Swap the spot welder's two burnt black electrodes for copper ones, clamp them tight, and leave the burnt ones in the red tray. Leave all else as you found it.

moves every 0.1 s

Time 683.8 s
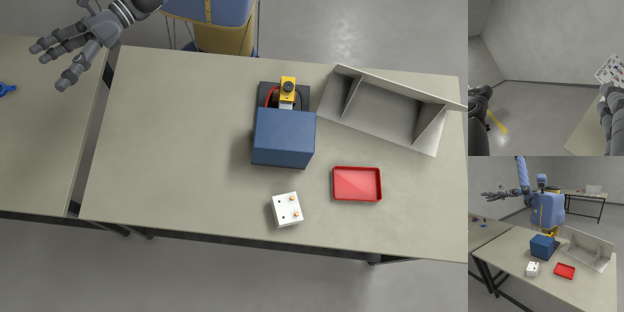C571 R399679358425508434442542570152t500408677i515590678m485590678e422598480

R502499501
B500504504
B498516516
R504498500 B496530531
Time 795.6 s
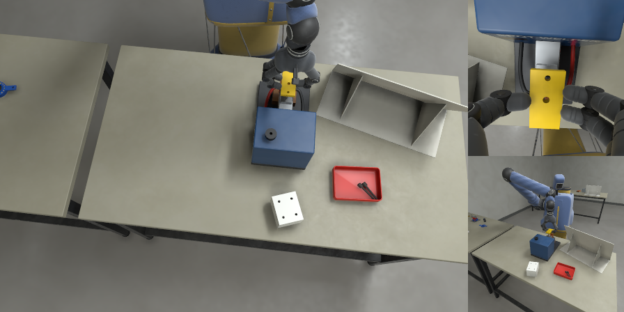C571 R540756392500600500401500511039t500469659i515531660m485531660e436636406

R501501501
R501503501
R501505501
R501507501
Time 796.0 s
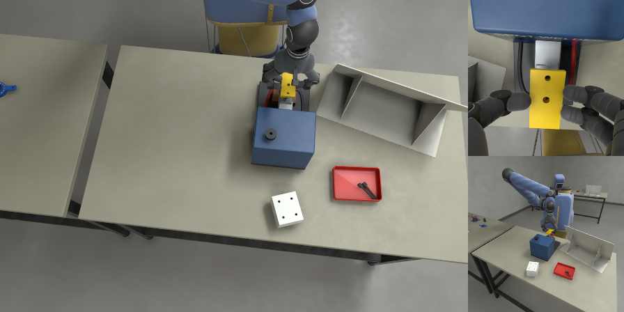C571 R540758392500600500401500511039t500469659i515531660m485531660e436637405

R501508501
R501509501
R501509501
R501509501
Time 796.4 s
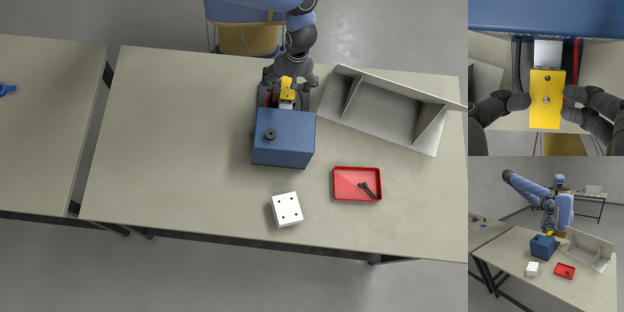C571 R540763392499600500401499511039t500469659i515531660m485531660e437639403

R501507501
R501505501t500504499i500497499
R501503501t500501500i500499500m500499500
Rt500499500i500501500m500501500
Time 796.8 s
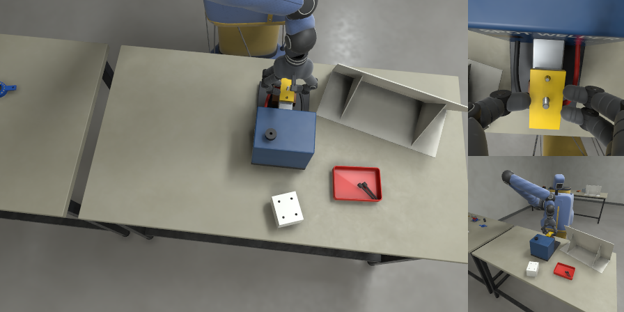C571 R540765392500600500401500511042t500468659i515532660m485532660e437641402

Rt500498500i500502500m500502500
Rt500497500i500503501m500504501
Rt500497500i500503502m500504502
Rm500502501
Rt500498502
Rt500498501i500501500
hold
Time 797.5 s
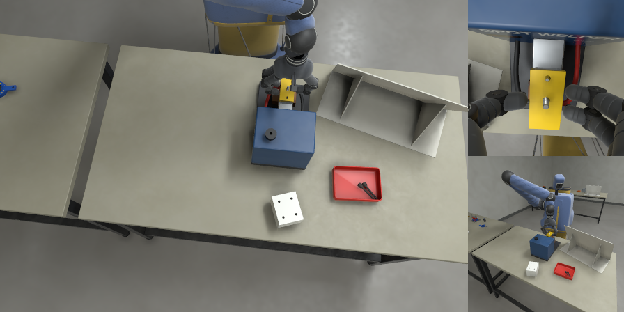C571 R540765392500600500401500511049t500463660i515535662m485535661e437641401

hold
R501491501
R501483500t500505499i500496499m500496499
R500475497t500502499i500499500m500499500e494488511
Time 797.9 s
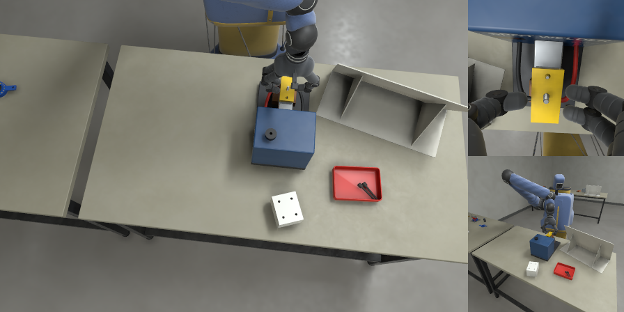C571 R540761391500600500401500511046t500465659i515534661m485533661e436639403

R499472492500499500500t500503498i500498499m500498499e494487513
R496471483500498500500t500498500i500501500e493489512
R493474474500497500500t500501500i500500499m500497499e493492509
R490480465500495500500t500502500i500497499m500498500e494495506
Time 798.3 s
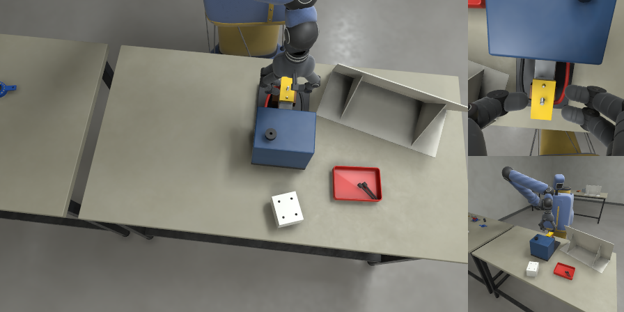C571 R537749382500600500400500507044t500466659i515534661m485532660e433634408

R486486459500493501500e496498503
R484491455499491501500e497500501
R482494453499490500500e498500500
R483495455499491500500
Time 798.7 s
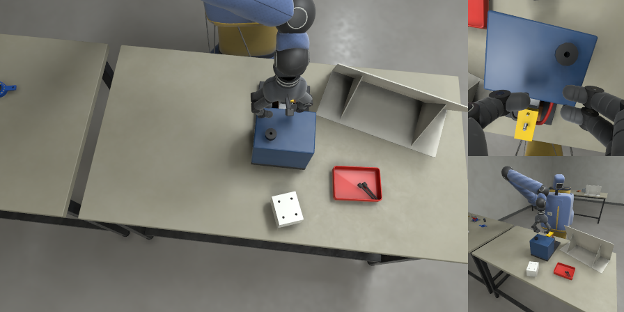C571 R530746362501600501400501494041t500468658i515531660m485531660e432633409

R484495459499492501500
R488496468499493501500
R492497478499495501500
R496498489
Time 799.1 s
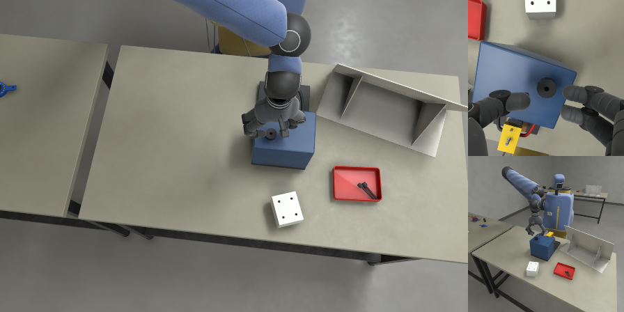C571 R525745349500600501401500485040t500468658i515531660m485531660e433634409

R500498497499499500500
R501499501
R501499502499500500500
hold
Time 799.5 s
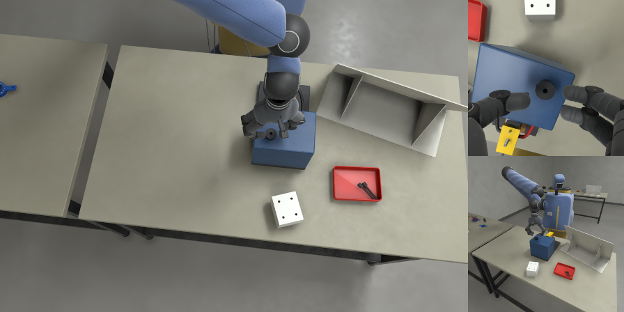C571 R525745349500600500401500485040t500468658i515531660m485531660e433634409

R501500501
R502505501
R502510501
R502513501
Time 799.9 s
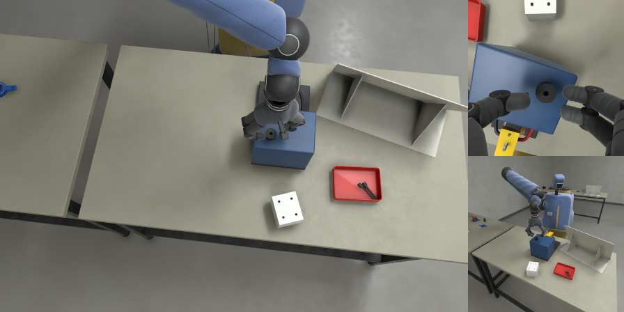C571 R525748349500600500401500485040t500468658i515531660m485531660e433635408

R502514501
R502513501
R502511501
R501508502
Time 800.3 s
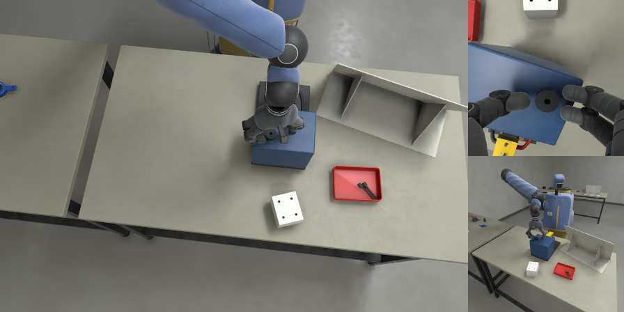C571 R525754349500600500401500485040t500468658i515531660m485531660e433638405

R501505502
R501502501
hold
Rt500504500i500496500m500496500
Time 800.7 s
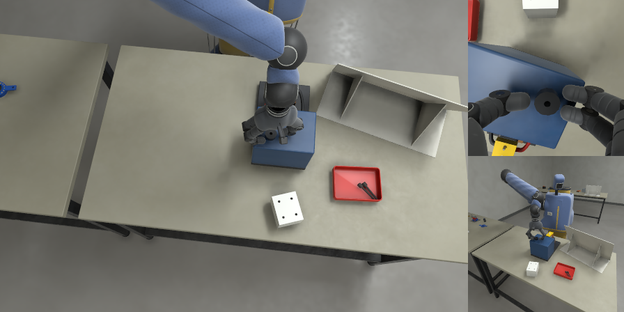C571 R525755349500600500401500485040t500468658i515531660m485531660e433639404

Rt500505500i500495500m500495500
Ri500495500m500495500
Rt500503500i500495500m500495500
Rt500502500i500495500m500495500
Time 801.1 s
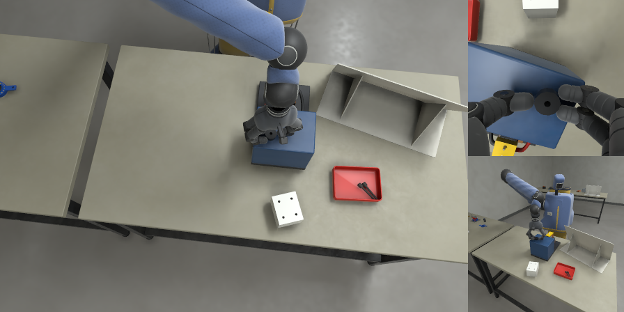C571 R525755349500600500401500485029t500473659i515524660m485525660e433639404

Rt500503500i500495500m500495500
Rt500503500i500495500m500495500
Rt500499500i500499500m500499500
Rt500501499i500499499m500498499
Rt500504497i500497498m500497498
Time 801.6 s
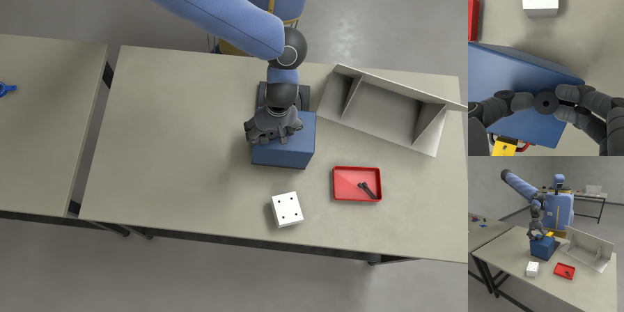C571 R525755349500600500401500485026t500473659i515522660m485522661e433639404

Rt500506497i500496498m500496498
Rm500496498
Rt500506498i500495498m500494498
hold
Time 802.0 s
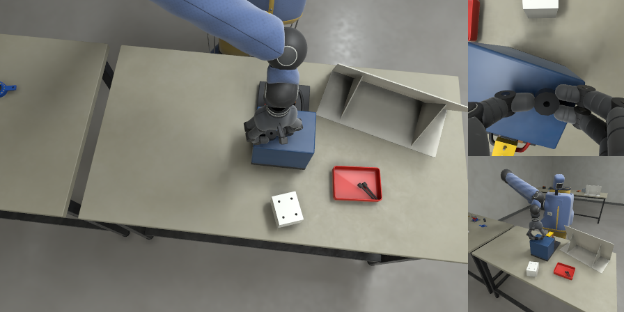C571 R525755349500600500401500485024t500475658i515521660m485521660e433639404

hold
R501495503500498500500
R503492507500494500500
R505491513500488500500e503491508
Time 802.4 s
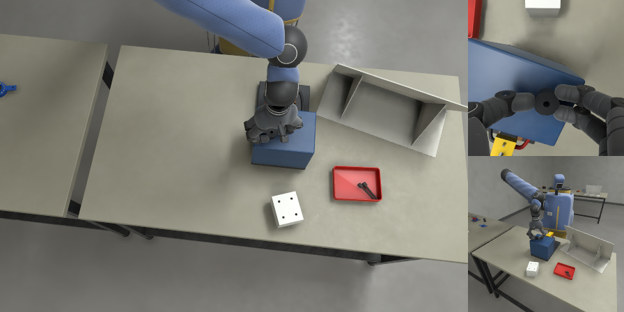C571 R526754350500600500402500481024t500475658i515521660m485521660e432638405

R508492520500481501500
R510493527500473501500
R512497532500467500500
R512498534500465500500
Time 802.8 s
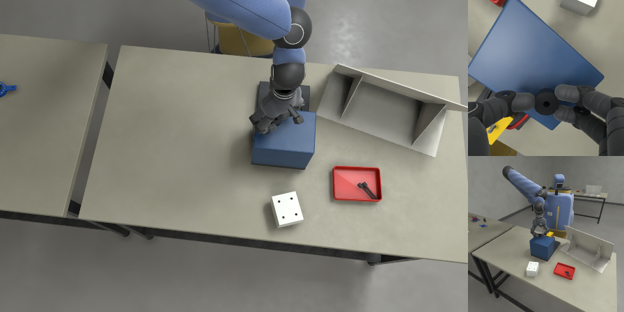C571 R529752361500600500416500446024t500475658i515521660m485521660e434632410

R512499535500464500500
R513499535501463500500
R513499536501463500500e507487512
R513499536501464500500
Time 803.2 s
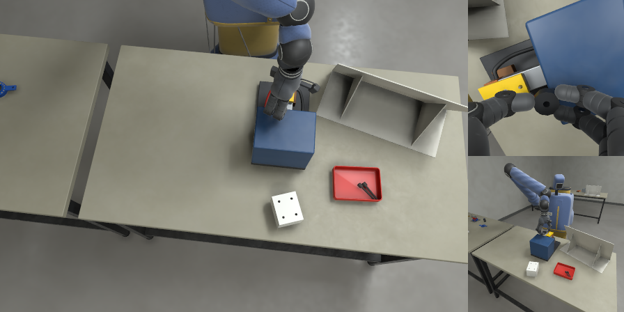C571 R534752375500600500457499410024t500475658i515521660m485521660e437626416

R513499535500465500500
R511501531500468500500
R509502526501473500500
R507504519501481500500
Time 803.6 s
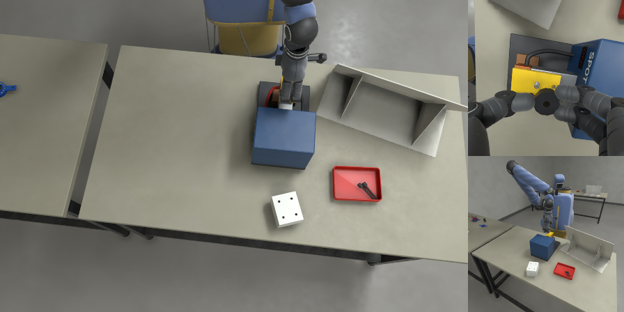C571 R539752389500600499504499400024t500475658i515521660m485521660e440622420

R505505512501488500500
R504505506501494500500
R502504503
R501502501
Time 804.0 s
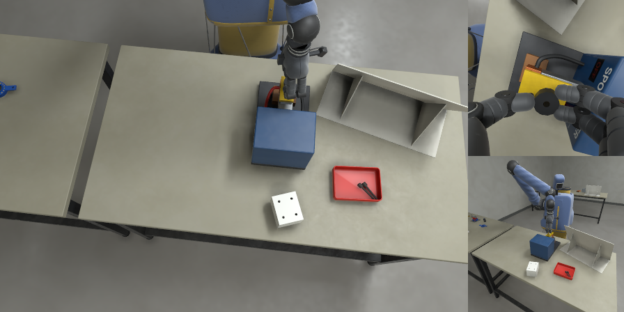C571 R540755392500600500515500401024t500475658i515521660m485521660e441622419

hold
hold
hold
R501501501
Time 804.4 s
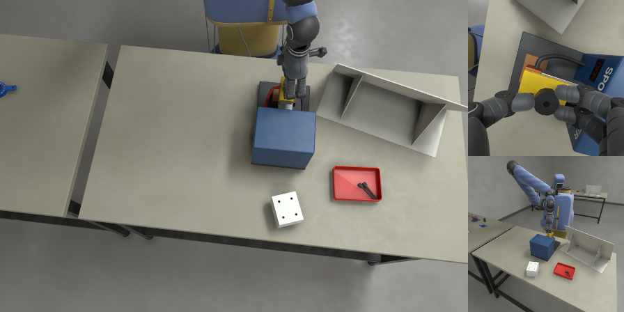C571 R540755392500600500515500401024t500475658i515521660m485521660e441623419

R501503501
R501504501
R501505501
R501506501499500500500
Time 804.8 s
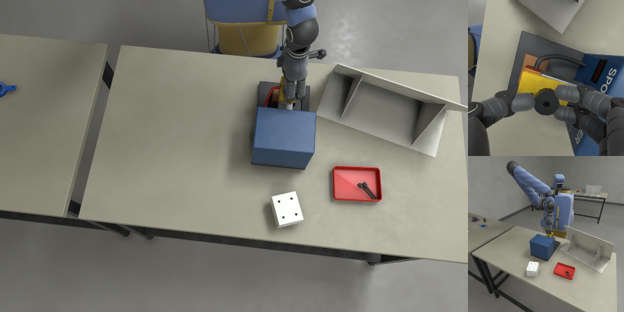C571 R540758391500600500515500401024t500475658i515521660m485521660e441624418

R501506501
R501504501e502501498
R501503501e502501499
hold
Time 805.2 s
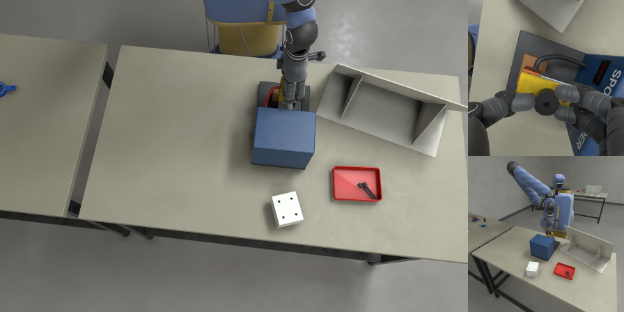C571 R540760391500600500515500401023t500475658i515521659m485521660e442624417

R501500501
hold
hold
R501500501500520500500t500506498i500495498m500493497
R501500501500541500500t500507498i500494498
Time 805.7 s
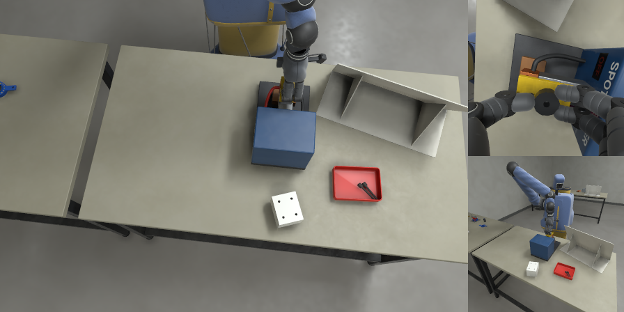C571 R540760391500600499495499400023t500475658i515520659m485521660e442625416

R501500501500549499500e494512488
R501500501500549499500
R501500501500549500500m500493497
R501500501500549500500e496511490
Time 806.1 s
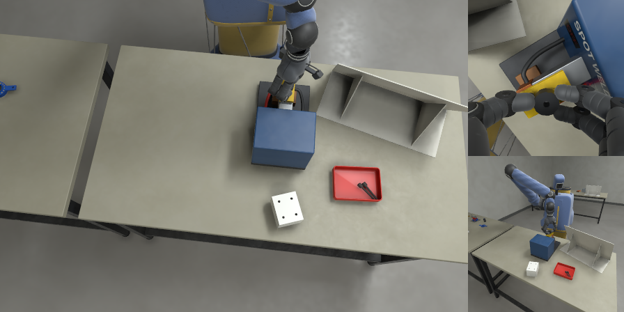C571 R540760391500600500430500429023t500475658i515520659m485521660e439629412

R501500501500549500500
R500500501500549499500
R500500501500548499500e495511490
R500500501500548500500
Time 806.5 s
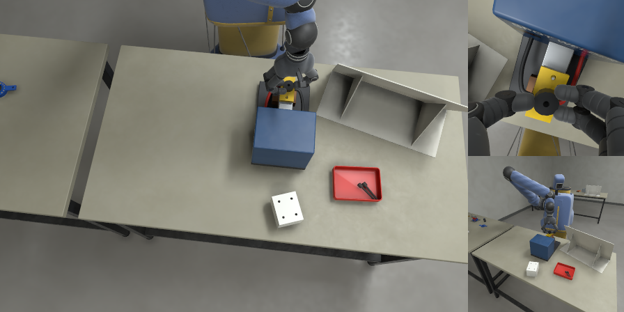C571 R540760391500600500400500493023t500475658i515520660m485521660e437634408

R501500501500548500500
R501500501500548500500e496511491
R500500502500549500500
R501500502500549500500
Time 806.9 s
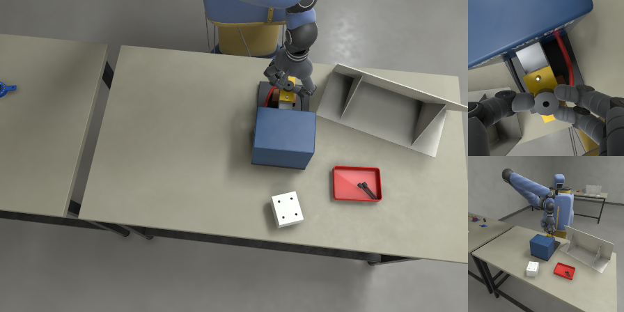C571 R540760391500600500421500562023t500475658i515520659m485520660e436638404

R501500501500548500500e497510491
R501500502500548500500
R501500502500548500500e497510492
R501500501500548499500
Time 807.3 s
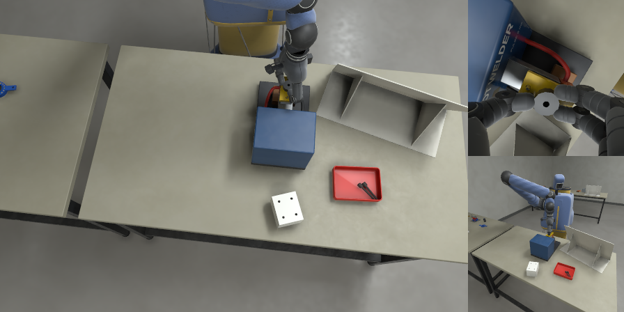C571 R540760391500600500482500598023t500475658i515520659m485520659e435642401

R501500502500548500500e497510493
R501500502500549500500
R501500502500549500500
R501500501500548500500e497510493
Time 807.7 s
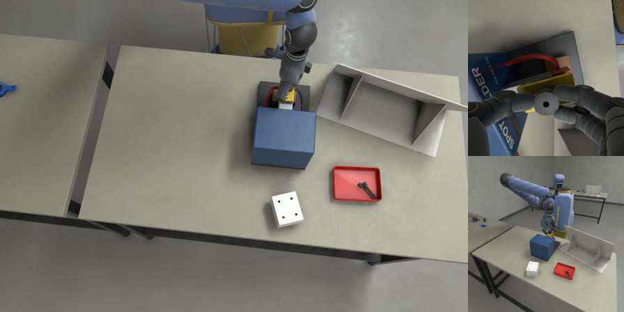C571 R540760391500600500552500585023t500475658i515520659m485520659e434646398

R501500502500548500500
R501500502500548500500e498509493
R501500501500548499500
R501500501500548499500e498510494
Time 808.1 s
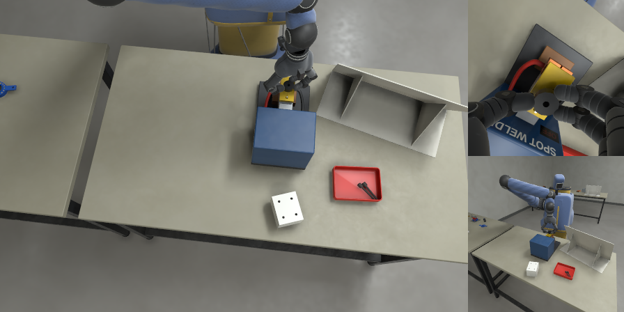C571 R540760391500600500595500530023t500475658i515520659m485520659e433650395

R501500501500549500500
R501500501500549500500
R501500501500548500500e498510494
R501500501500548500500
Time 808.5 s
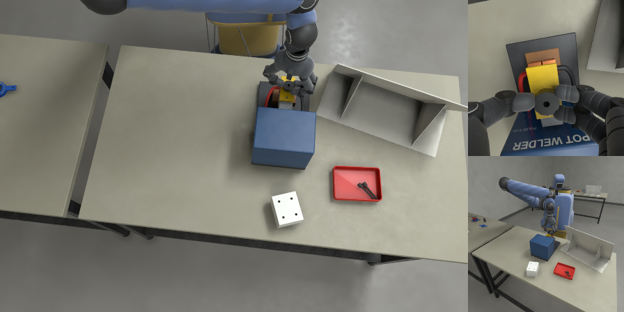C571 R540760391500600500591500459023t500475658i515520659m485521660e433653393

R501500501500547500500e499506496
R501500501500545499500e499492505
R501500501499533500500t500503499i500497499m500497499e500484510
Rt500499500i500500501m500500501e500488509
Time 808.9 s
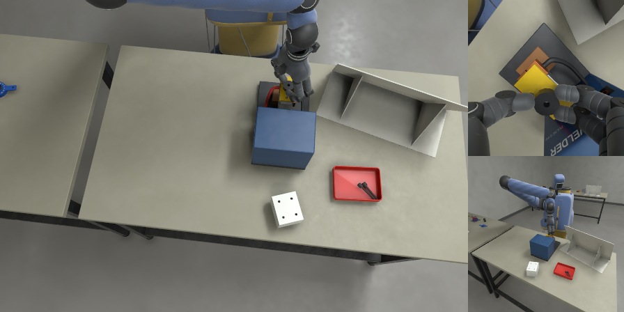C571 R540760392499600500555500417023t500475658i515520659m485521660e434651395

R501500501500492500500t500498500i500501500m500501500e500484512
R501500501500472500500t500497500i500503500m500502500e500481514
R501499502500459500500t500497500i500504500m500504500
R500499501500454500500t500497500e499492506
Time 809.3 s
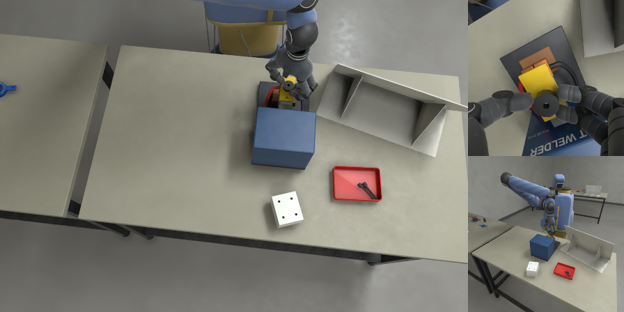C571 R540760392500600500585500448030t500471658i515523660m485524660e435645399

R500498500500452500500t500499500m500503499
R501498501500452500500i500503500e501491507
R501499501500452501500t500501500m500502500
R501499501500452501500e502492507
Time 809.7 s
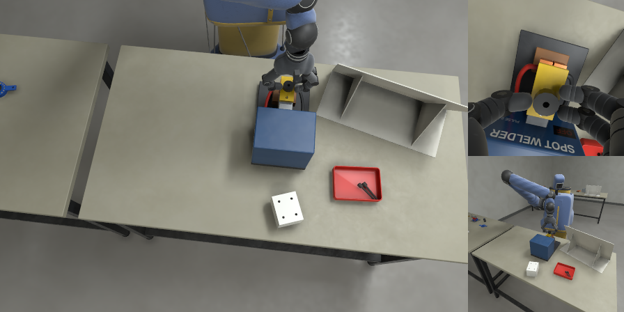C571 R540760391500600500598500518033t500471658i515526660m485527660e435640402

R501499501500454500500e498499501
R500499501500455500500
R500499500500454501500
R501499501499453501500
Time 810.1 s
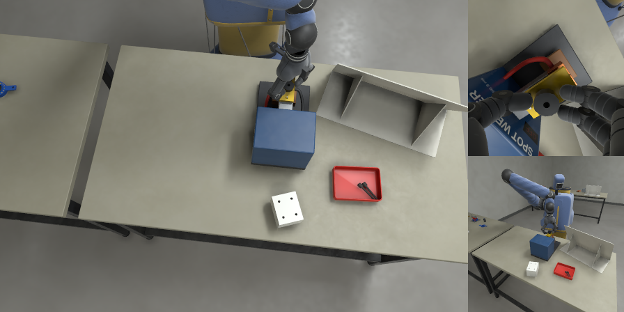C571 R540760391500600500564500577033t500471658i515527660m485527660e436639403

R502499501499452500500e502492507
R501499501500452500500
R501498501500452501500e503492508
R501499500500452501500
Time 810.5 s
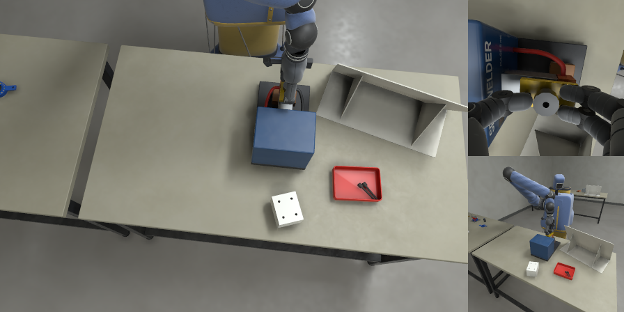C571 R540760391500600500498500600033t500471658i515527660m485527660e437635407

R502499501500452500500e503491508
R501499501500452500500
R501498501499452500500
R501499501499452501500e504491509
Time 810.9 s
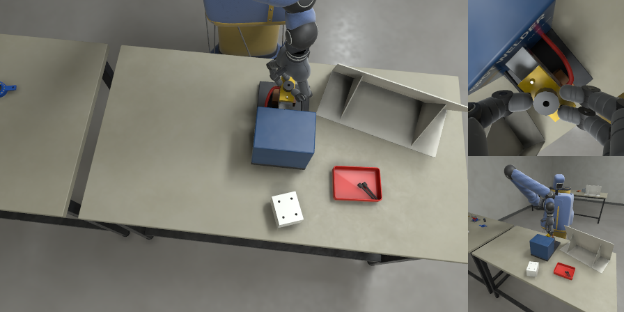C571 R540760391500600500432500573033t500471658i515527660m485527660e438631410

R501499501500451501500
R502499501500451501500e505490509
R501499501500452500500
R501499501500452500500e504491509
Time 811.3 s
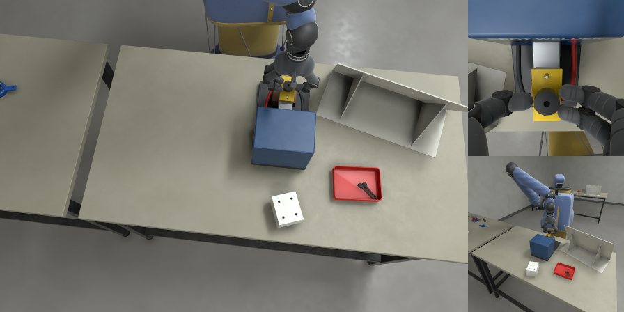C571 R540760391500600500400500509033t500471658i515527660m485527660e441626415

R501498501500452500500
R502498501500452501500
R501499501500452501500e507491510
R501499501500452500500
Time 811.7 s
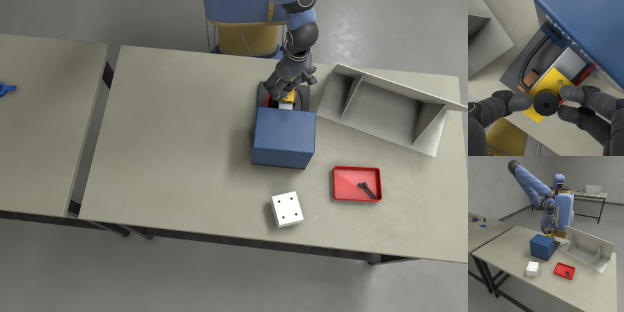C571 R540760391500600500420500441033t500471658i515527660m485527660e444622419

R501499502500452500500e505491510
R500499501500452500500
R501499501500452500500t500506500i500495500m500495500
R501499501500452501500e508491511
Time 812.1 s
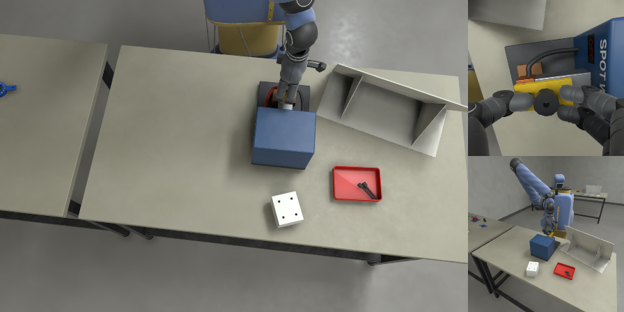C571 R540760391500600500479500402029t500473659i515525660m485525660e447618424

R501498502499454501500t500502500i500495500m500495500
R501498501499470500500t500499500i500495500m500495500
R501499500500489500500i500499500m500501500
Rt500502499i500499499m500498499
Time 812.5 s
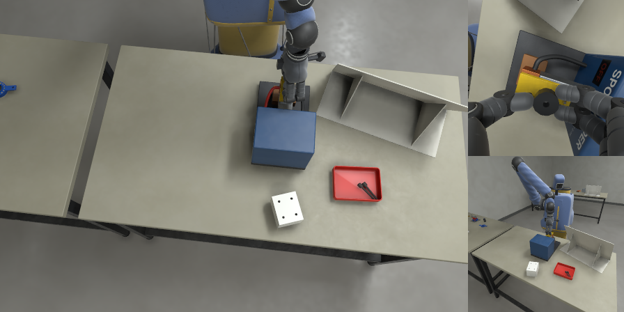C571 R540760391500600500515500401027t500473659i515521660m485522660e449615427

Rt500506497i500497498m500497498
R501499502500502500500
R501499501500518500500i500498499
R501499501500537499500i500497499e494507490
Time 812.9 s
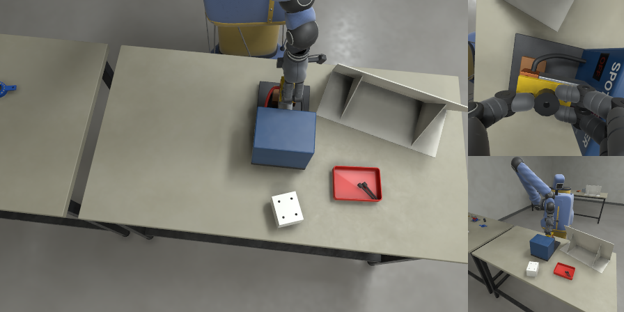C571 R540760391500600500497500400024t500475658i515521659m485522660e449616426

R501499501500547499500m500496498
R501499501500549500500t500505498
R501499500500548500500t500506497i500495498m500495498e493511488
R501498501500548500500
